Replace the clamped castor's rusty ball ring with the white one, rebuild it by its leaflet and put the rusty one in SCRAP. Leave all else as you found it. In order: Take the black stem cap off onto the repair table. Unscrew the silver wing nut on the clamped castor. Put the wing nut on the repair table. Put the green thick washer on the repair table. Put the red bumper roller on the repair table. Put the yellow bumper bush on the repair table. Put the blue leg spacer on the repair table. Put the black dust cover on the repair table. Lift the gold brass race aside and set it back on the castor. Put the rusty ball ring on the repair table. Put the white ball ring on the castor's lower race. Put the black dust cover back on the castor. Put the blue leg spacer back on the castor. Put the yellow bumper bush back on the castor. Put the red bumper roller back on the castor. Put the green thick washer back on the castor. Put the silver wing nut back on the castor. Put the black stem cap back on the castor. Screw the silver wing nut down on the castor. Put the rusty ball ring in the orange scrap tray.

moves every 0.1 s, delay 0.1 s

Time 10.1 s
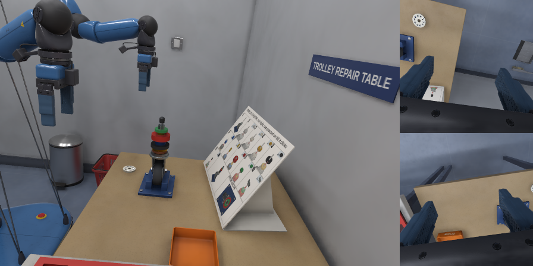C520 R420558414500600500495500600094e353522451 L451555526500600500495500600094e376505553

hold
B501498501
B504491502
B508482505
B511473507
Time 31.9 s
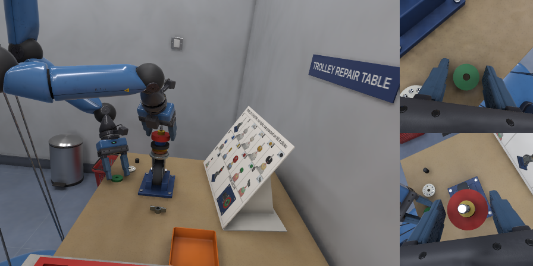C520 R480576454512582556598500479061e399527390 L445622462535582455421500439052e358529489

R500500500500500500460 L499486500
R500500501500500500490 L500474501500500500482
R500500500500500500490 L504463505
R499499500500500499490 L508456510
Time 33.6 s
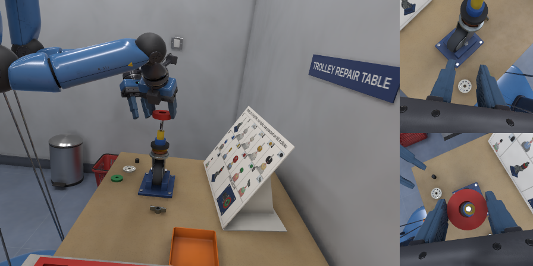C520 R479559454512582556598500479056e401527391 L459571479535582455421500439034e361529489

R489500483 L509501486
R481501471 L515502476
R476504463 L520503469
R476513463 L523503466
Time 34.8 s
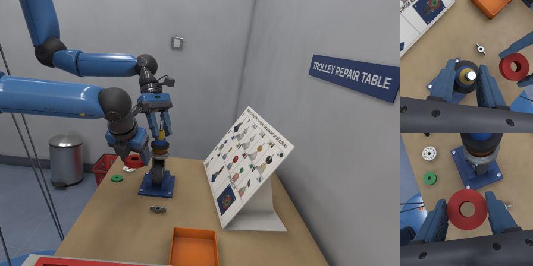C520 R465591432511582556598501479056e381529383 L481575451535582455421500439030e381527486

R497549497
R498548497
R499542497
R499529498
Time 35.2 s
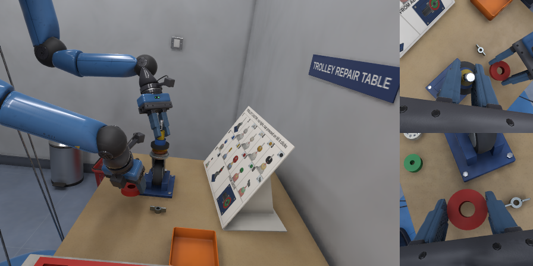C520 R464613430512582557598500479056e387529384 L481575450535582455421500439020e381526486

R499517499500500500514
R499508499 L500499500
R500503499 L500497500
L500489500
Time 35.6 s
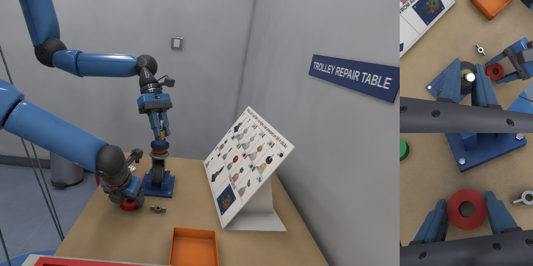C520 R463622429512581557598500479056e392528385 L481575450535582455421500439020e381527486

L500480500
L500470500
R500499500 L501465500
R501498500 L500472500
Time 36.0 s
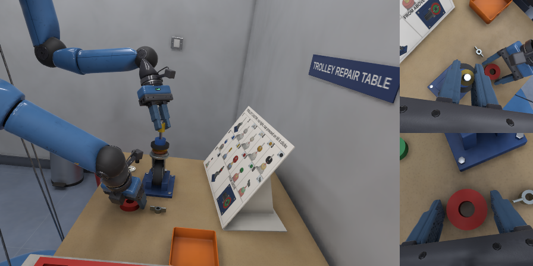C520 R463623429512582557598500479070e392528385 L481567450535582455421500439020e381526486

R500496500 L500482500
R500489500 L500491500
R500482499
R501481499 L500500500
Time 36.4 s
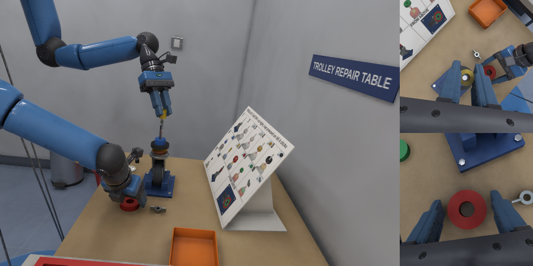C520 R464620429512582557598500479070e391529385 L481558450535582455421500439020e382526486

R500485500
R500492500
hold
hold
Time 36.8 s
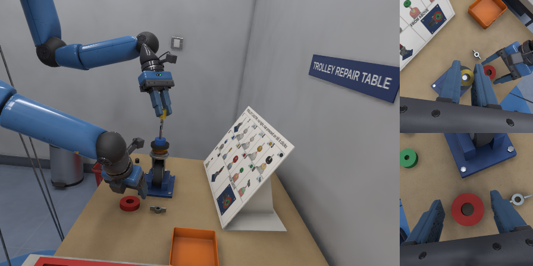C520 R464614429512582556598500479070e387529384 L481558450535582455421500439020e382526486

R502492501500500500475 L502499509500497500500
R504482501 L504499519500494500500
R508470502 L507500533500491500500
R512460503 L510503544500489500500
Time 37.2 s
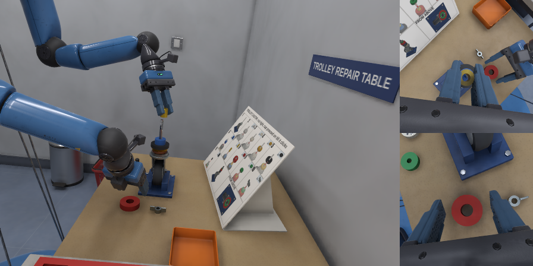C520 R465610429512582556598500479061e386529384 L482558454537582456424500435020e382526487

R513454504 L510514546500487500500
R513454504 L509527540500487500500
R514455506 L508539529500487500500
R514457510 L506546519501486500500
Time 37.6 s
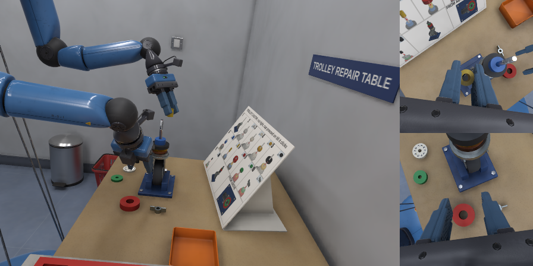C520 R470591431512582556598500479045e386529384 L485564473544582463437500423020e380527490

R514467519 L504549514501486500500
R513481529 L503549512501487500500
R513494537 L503549512500487500500
R511504540 L503549512500486499500
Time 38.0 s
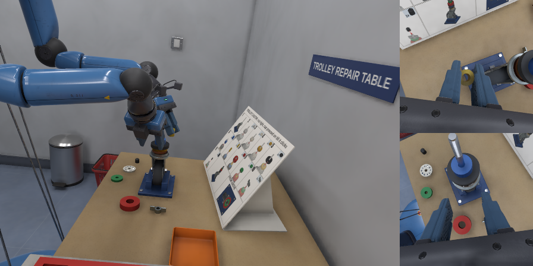C520 R476577439512582556598500479045e392529386 L487585480550582473454500411020e379527490

R508507533 L503549512500486499500
R505507522500500500460 L503548511501487500500
R503505511500500500460 L502546509501490500500
R501503504501500500460 L500543505500493500500
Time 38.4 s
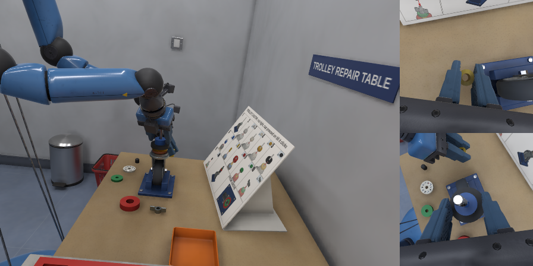C520 R479579453512582556598500479045e399527390 L489607486555582484473500404020e384526490

L499531502
R500500500500500499460 L499518501501499500515
L499509501501500500514
L499504500500500500500
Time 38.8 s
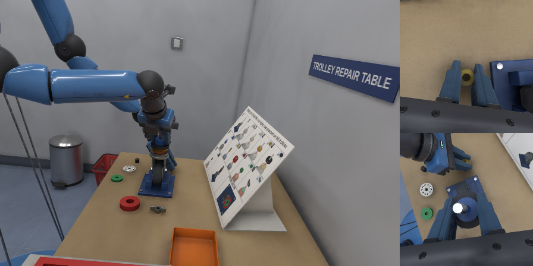C520 R480580454512582556598500479033e399527390 L489622488556582488479500402020e396522491

hold
hold
R500498500
R500495500
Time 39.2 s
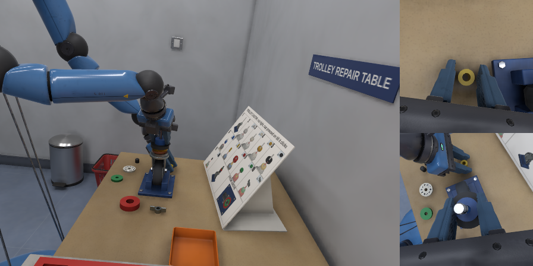C520 R480580455512582556598500479033e399527390 L489622488556582488479500402034e396521491

R500486500 L500499500
R500476500 L499496500
R500464500 L499489500
R500458500 L500482501
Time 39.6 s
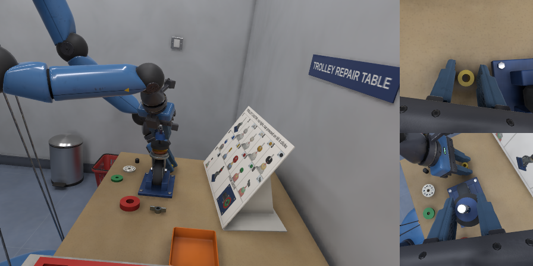C520 R480574454512582556598500479033e399527390 L489622488556582488479500402034e395522491

R501465500 L500481501
R500478500 L500485500
R501489500 L500492499
hold
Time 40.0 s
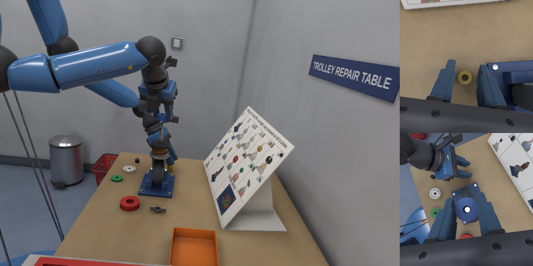C520 R480560454512582556598499479033e401527391 L489614488556582488479500402034e388524491

hold
hold
R497499491 L499490500500504500500
R494499479 L498480499500508500536
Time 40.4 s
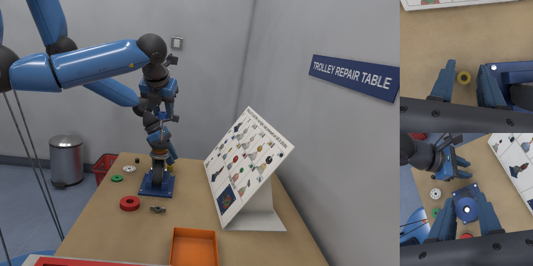C520 R480559454512582556598500479033e401527391 L489614488556582488479500402034e388525491

R491501465 L494471495500513500500
R488505456 L489464489500518500500
R488513454 L481460482500521500500
R490522458 L474460476500523500500
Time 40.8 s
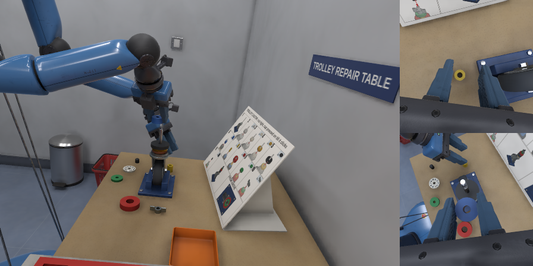C520 R477560440512582557598500479033e394528386 L486602486553582478461500408047e381527491

R492535466 L469461472499525500500
R494545475 L469464470499525500500
R497549481 L477471466500521500500
R497549484 L489479463500515501500
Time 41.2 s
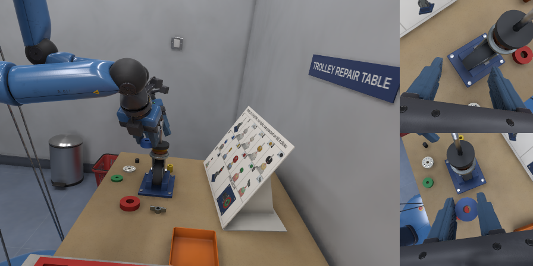C520 R474574425512581557598500480033e387529384 L474584474542582461431500428070e371528490

R498548485 L507492460499508501500
R498548485 L521502460
R499548485 L522506468500501500500
R498548485 L516506477500501500460
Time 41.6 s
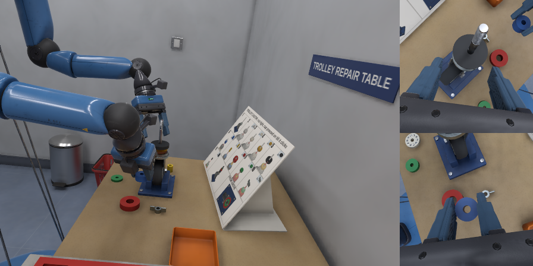C520 R473596418512581557598500480033e388529384 L476580457535582455421500438070e376528488

R497546488 L508505487500500500460
R495543491 L503503495500499500460
R496531495
R498519497499500500514 L499500500499500500460
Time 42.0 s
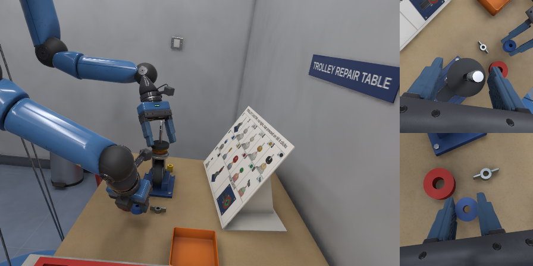C520 R472617413512581557598500479033e396528383 L481582451535582455421500438062e381526486

R500510499 L500500500500500500490
R500504500 L501500500500500500490
L501500500500500500490
L500499501
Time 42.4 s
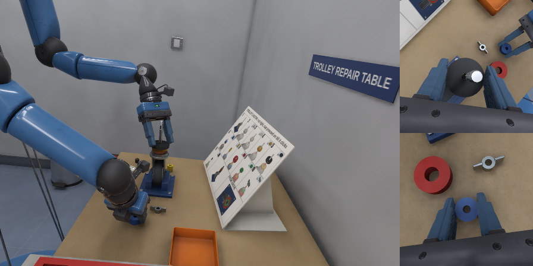C520 R471623412512582556598500479038e400527383 L480582451535582455421500438054e381526486

hold
L500496500
R500499500 L499485500
R500497500 L499472500
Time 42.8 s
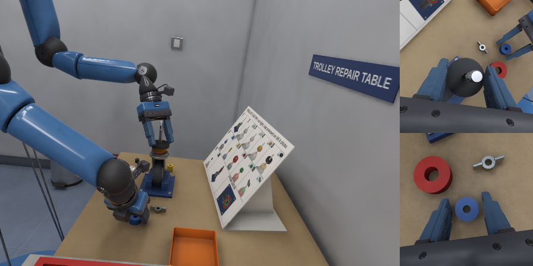C520 R471622412512582556598500479047e400528383 L480582451535582455421500438054e381526486

R500489500 L500460500
R500482501 L500454500
R499482501 L499461500
R500485500 L499473500
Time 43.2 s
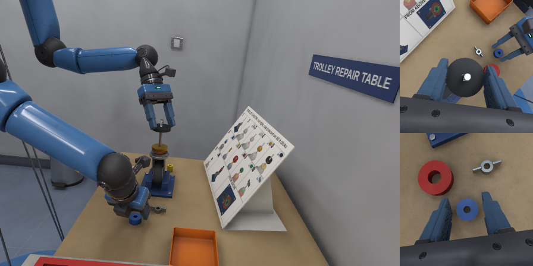C520 R472618412512582556598500479047e396528383 L480565451535582455421500438054e381526486

R500492500 L500486500
hold
R500500500
hold
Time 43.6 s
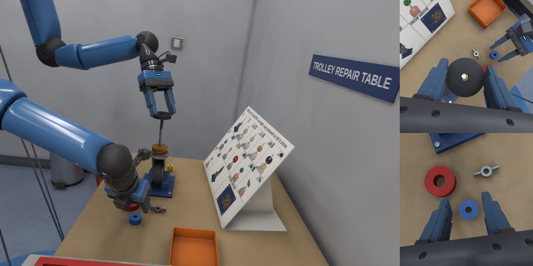C520 R471614412512582556598500479047e394528383 L480558451535582455421500438054e382526486

hold
hold
R500492504500500500515 L498500509
R501484509 L496500520
R502474516 L492500534
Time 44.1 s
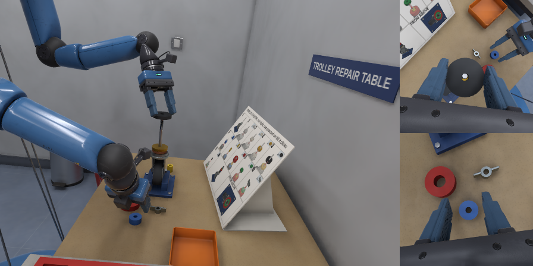C520 R472613413512582556598500479047e393528383 L480558452535582455421500438054e382526487

R504465522 L489503545
R505460525 L490513547
R505460525 L491525543
R506461525 L493536532
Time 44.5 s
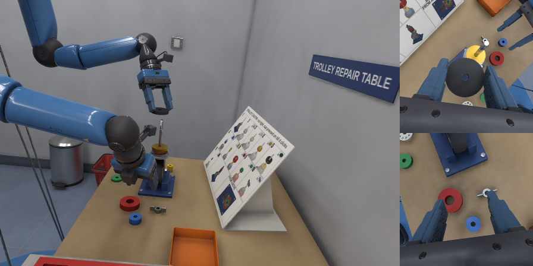C520 R473599421512582556598500479062e389529384 L476561470535582455421499438054e377527490

R507463528 L495544521
R508470533 L495548515
R509480539 L496548514
R510493542 L497549514
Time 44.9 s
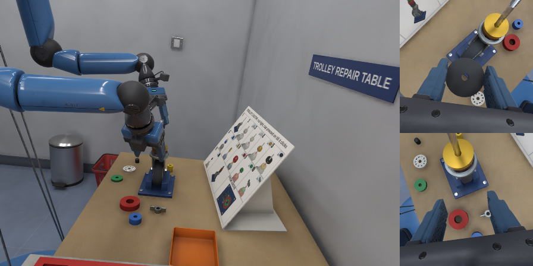C520 R476583434512582556598500479062e391529385 L473579481535582454421499439054e374528492

R510503541 L497550514
R507508533 L496550514
R504507522501501500460 L496548514
R502505511501501500460 L497546511
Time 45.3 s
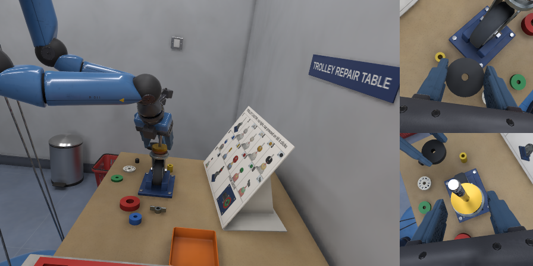C520 R479583453512582556598500479062e399527390 L471604487535582454421499438054e380526495

R501503504500500500460 L498541508
R501501501500499500460 L499530505
R500501500500500500490 L499519502501500500516
R500501500500500500490 L499510501
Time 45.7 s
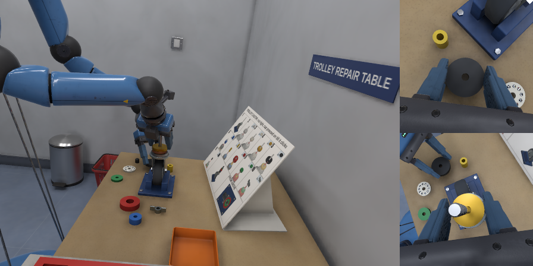C520 R480584455512582556598500479049e400527390 L470619490535582455421500438054e389524498

R500501500500500500490
L499501500500500500500
hold
R500499499
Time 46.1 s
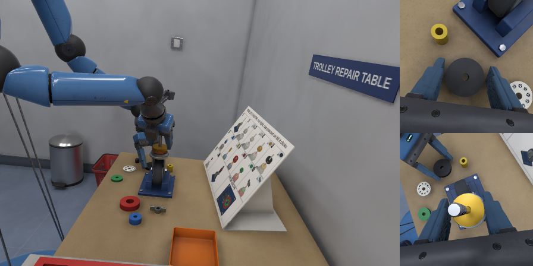C520 R480584455512582556598500479049e400527390 L470622491535582455421500438070e391523498

R500495499 L501499500
R500482500
R500469500 L500496500
R500456500 L499489500
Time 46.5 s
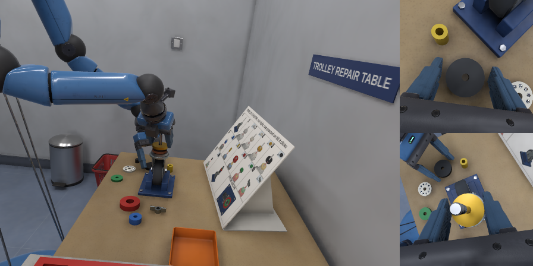C520 R480581455512582556598500479049e399527390 L470622491535582455421500438070e391523498

R500449500 L498482500
R499457500 L499481500
R499471501 L500486499
R500485501 L500493499
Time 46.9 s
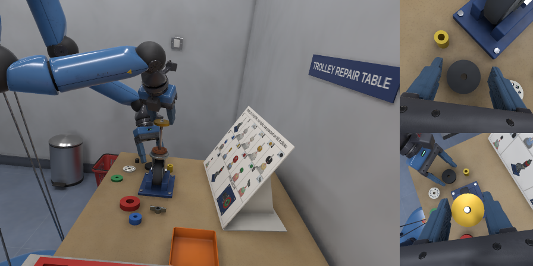C520 R480562454512582556598500479049e400527391 L470616491535582455421500438070e385525497

hold
L500499500
hold
hold
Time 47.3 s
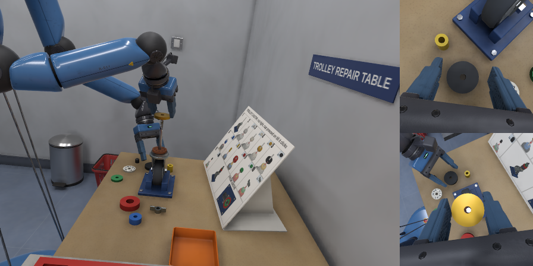C520 R480558455512582556598500479049e401527391 L470614490535582455421500438070e384526496

R497499491 L499491494500500500488
R495498481 L498480487
R491498468 L495468478
R488497457 L493458471
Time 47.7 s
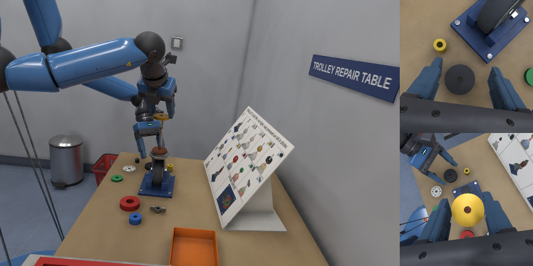C520 R478558449512582556598500479049e397528388 L469608487535582455421500438059e377527493

R487499453 L493455467
R488500453 L495455466
R489499452 L501462464
R491498454 L509471461
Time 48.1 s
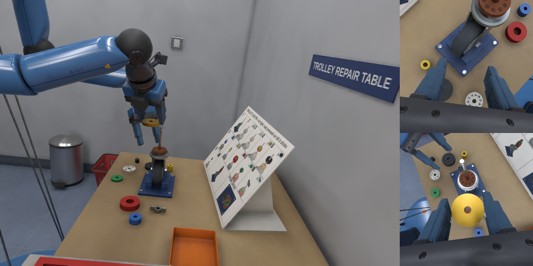C520 R474557431512582557598500479049e391529385 L467590474535582456421500438058e369528490

R493500464 L520486459
R495501477 L527500460
R497501489 L523507468
L516508478499500500460
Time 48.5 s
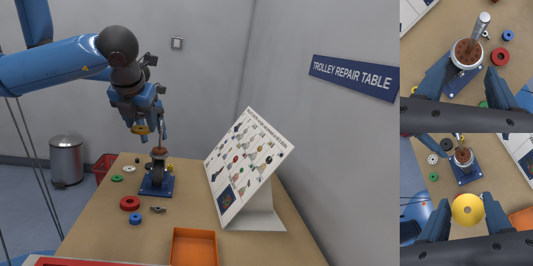C520 R471557415512582556598500479049e387529384 L475584457535582455421500438058e376528488

R500499500 L508506489499500500460
L503502496500500499460
L501500499
hold
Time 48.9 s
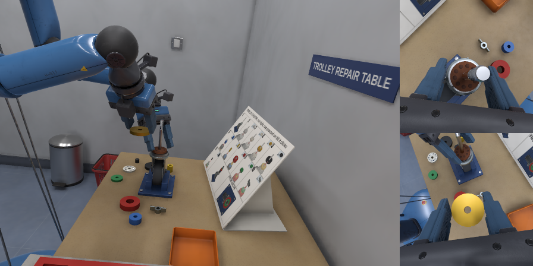C520 R471557414512582556598500479049e387529384 L480586451535582455421500438058e381526486

L500500500500500500460
L500501500500500501490
L500501500500500500490
L500500500500500500490
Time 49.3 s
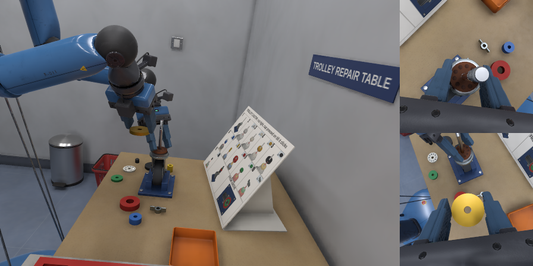C520 R471557414512582556598500479049e387529384 L480586451535582455421500438043e382526486

L500499500
L500496499
L500488499
L500480500
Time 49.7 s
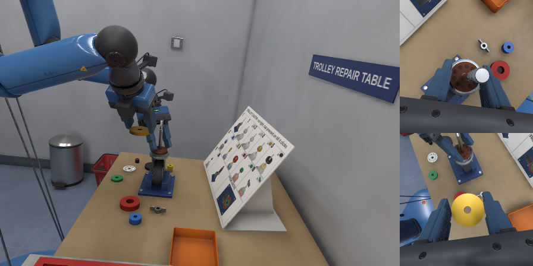C520 R471557414512582556598500479049e387529383 L480586451535582455421500438043e381526486

L500469501
L500460501
L500458500
L500460499
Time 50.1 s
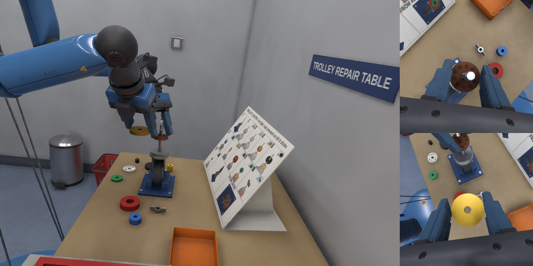C520 R471557414512582556598500479049e387529383 L480573451535582455421500438043e380527486

L500470500
L499481500
L500490500
L500496500
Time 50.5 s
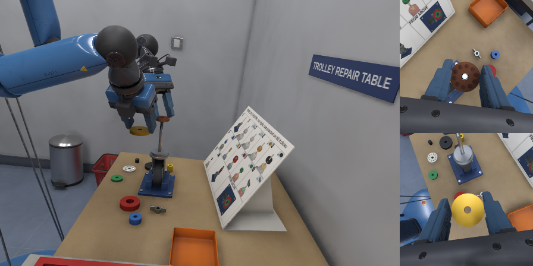C520 R471557414512582556598500479049e387529384 L480560451535582455421500438043e382526486

hold
hold
L491499498
L481499496
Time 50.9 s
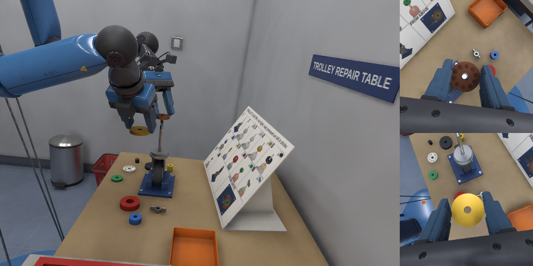C520 R471557414512582556598500479049e387529384 L480558451535582455421500438043e382526486

L468500493
L458502490
L457511491
L463522494
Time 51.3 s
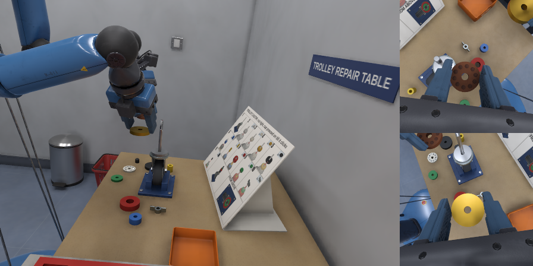C520 R471557414512582556598500479049e387529384 L465559447535582455421500438043e370528487

L476535496
L487545497
L494549498
L496550499
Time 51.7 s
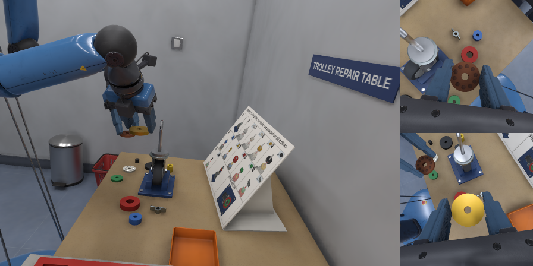C520 R471557414512582556598500479049e387529383 L455576445535582455421500438043e358529489

L497549500
L496548500
L496549499
L497549499
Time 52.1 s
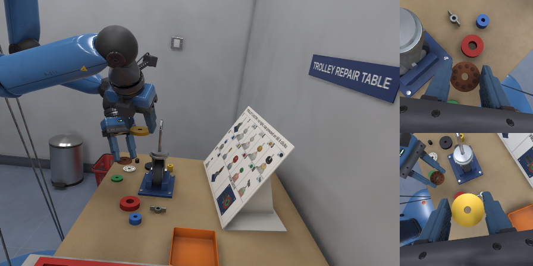C520 R471557414512582556598500479049e387529384 L454599444535582455421500438043e359529489

L498547500
L497542501
L498530501
L498518501500500500516
